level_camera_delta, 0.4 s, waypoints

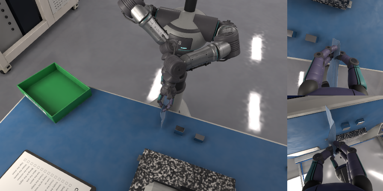R 113 652 555, -1 62 -78, 95 -25 -21, 0, tips 0 -2 96, 8 2 97, -8 1 97. L 92 651 460, -14 92 -37, -97 -6 22, 0, tips 0 4 96, 8 -1 97, -8 0 97. Camera 1622, 2 78 62, 100 -2 0

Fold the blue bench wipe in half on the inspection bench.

R521532495500500500500t500513492i500488493m500489494 L521533495500500500500t500485491i500511494m500513493
